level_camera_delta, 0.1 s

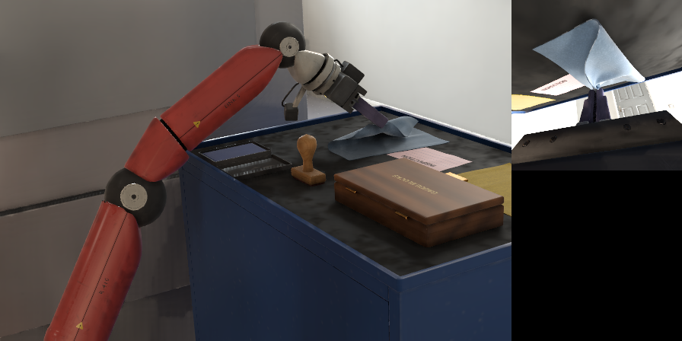R 189 400 1445, 72 67 18, -23 0 97, 2. Camera 1412, -2 32 95, 100 7 0

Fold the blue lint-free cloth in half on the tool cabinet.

R504499473499512501502
